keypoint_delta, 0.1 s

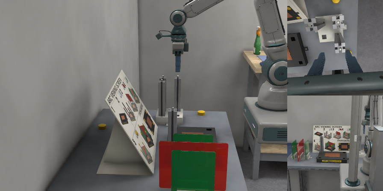R 149 374 1618, 0 100 0, 12 0 99, 46. Base. Camera 619, 0 30 96, 100 2 0

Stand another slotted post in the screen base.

R501529513501500500501500500 B500500500
